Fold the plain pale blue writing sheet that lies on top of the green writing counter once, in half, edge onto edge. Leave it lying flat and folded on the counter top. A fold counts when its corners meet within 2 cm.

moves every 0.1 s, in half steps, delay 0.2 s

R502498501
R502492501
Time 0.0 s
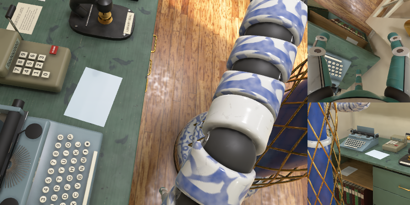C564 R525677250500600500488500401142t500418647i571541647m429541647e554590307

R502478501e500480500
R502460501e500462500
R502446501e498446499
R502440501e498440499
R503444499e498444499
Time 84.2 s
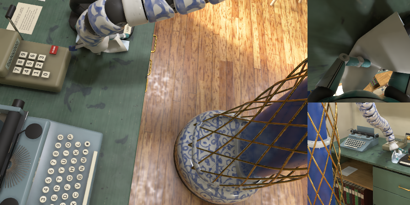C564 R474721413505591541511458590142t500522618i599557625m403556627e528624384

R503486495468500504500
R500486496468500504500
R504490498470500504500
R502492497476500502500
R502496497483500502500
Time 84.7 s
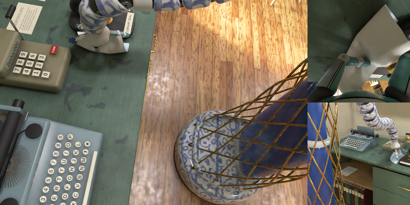C564 R474718412503598520512480597142t500522618i599557625m403556627e535627395

R500496496489500503500
R499496497
hold
hold
hold
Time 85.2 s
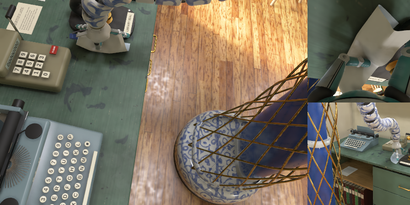C564 R474718411502599512512488599142t500522618i599557625m403556627e536628399

hold
hold
R503496499
hold
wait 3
Rt500492511
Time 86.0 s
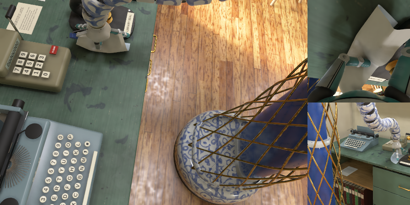C564 R474718411501599512512488599142t500522618i599557625m403556627e537628399

Rt500482520
Rt500482519
Rt500486512
Rt500494505
hold
hold
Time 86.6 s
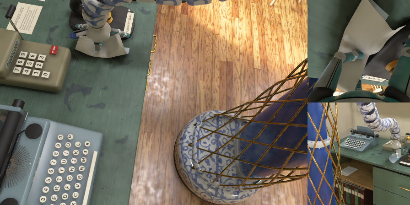C564 R474718411502599512512488599136t500502640i599557625m403556627e537628399

Rt500501499
hold
Rt500502498
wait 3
R506498490
R509498480498500499500
R516498468496500500500
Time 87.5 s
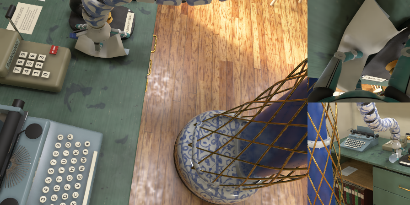C564 R474718411501599512512488599137t500503639i599557625m403556627e537628399

R518498460
R519500463496500500500
R515500474
hold
hold
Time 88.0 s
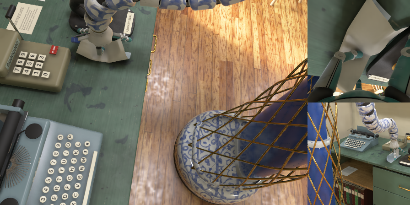C564 R477717405501600509512490599137t500503639i599557625m403556627e540630396

hold
R505498487
R509498475497500501500
R515498462
R516498456495500501500
R516498452495500501500
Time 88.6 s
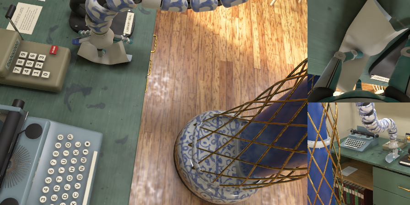C564 R478718403502600509512491599137t500503639i599557625m403556627e541630395

R514498451495500501500
R514498448495500501500
R513496450495500501500
R513496450495500501500
R512496451495500501500
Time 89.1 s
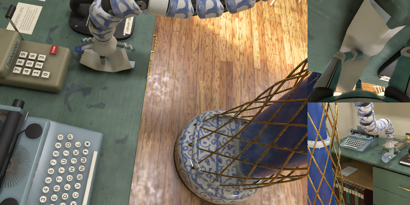C564 R481717393501600505512495599137t500503639i599557625m403556627e545632389

R512496451496500500500
R510496455496500500500
R507498463496500500500
R504498472
R503498483
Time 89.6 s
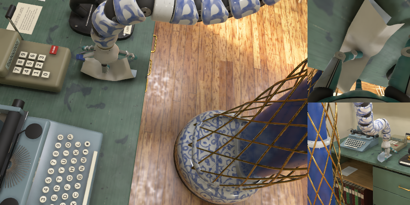C564 R483717384500600501512499599137t500503639i599557625m403556627e547632385

hold
hold
hold
hold
Rt500489502
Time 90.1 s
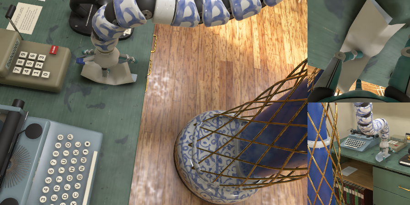C564 R483717381500600500512500599137t500503639i599557625m403556627e547632384

hold
Rt500490501
Rt500489501
Rt500488502
Rt500487502
Rt500486502
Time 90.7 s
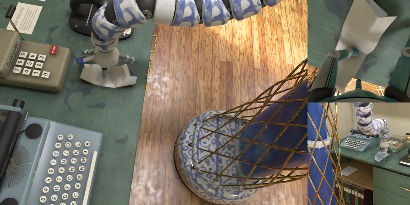C564 R483717381500600500512500599142t500488641i599557625m403556627e547632384

Rt500486502
Rt500492499
Rt500495499
Rt500498498
Rt500500498
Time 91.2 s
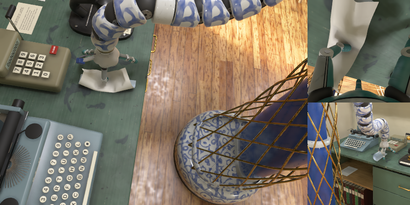C564 R483717381500600500512500599142t500470643i599557625m403556627e547632384

Rt500499499
Rt500500498
Rt500501498
hold
Rt500501498
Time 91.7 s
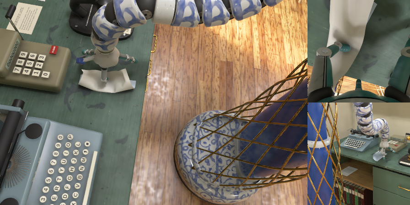C564 R483717381500600500512500599142t500468640i599557625m403556627e547632384

Rt500501498
Rt500502498
Rt500504498
Rt500504498
Rt500501498
Rt500500498
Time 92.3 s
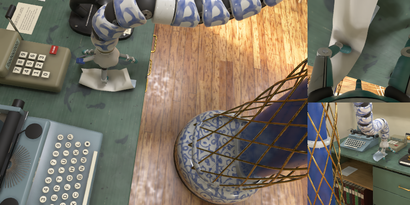C564 R483717381500600500512500599142t500473636i599557625m403556627e547632384

Rt500501498
hold
Rt500497500
Rt500503498
hold
hold
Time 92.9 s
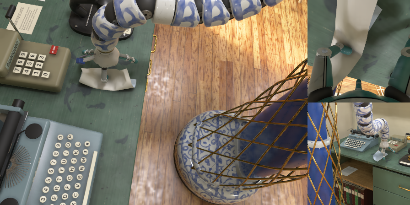C564 R483717381500600500512500599142t500473633i599557625m403556627e547632384

hold
Rt500501498
hold
Rt500500499
Rt500499502
hold
Rt500500499
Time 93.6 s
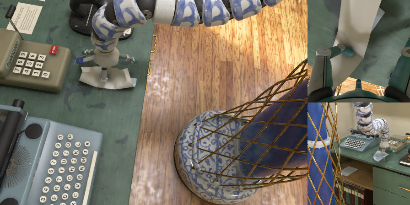C564 R483717381500600500512500599142t500478630i599557625m403556627e547632384

Rt500501499
hold
Rt500500502
hold
Rt500500499
Rt500500499
